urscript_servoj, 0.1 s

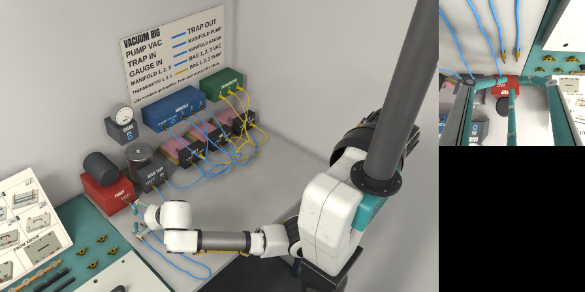R joints 13 -12 -48 85 -35 -73 -8, 602 127 95, 74 -2 -68, 35 86 36, 25, tips 0 -19 199, 16 10 199, -17 9 199. Torso joints 532. Base. Camera -149 555 1101, 51 -57 -64, -74 -67 0
servoj([0.2254, -0.2151, -0.8436, 1.4899, -0.6161, -1.2697, -0.1401])
rq_move(218)
set_thumb([0.000, -0.019, 0.199])
set_index([0.016, 0.010, 0.199])
set_middle([-0.017, 0.009, 0.199])
set_torso([0.532])
set_base([0.000, 0.000, 0.0000])

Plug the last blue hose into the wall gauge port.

servoj([0.2079, -0.2169, -0.8574, 1.3924, -0.6271, -1.1979, -0.0772])
set_thumb([0.000, -0.018, 0.199])
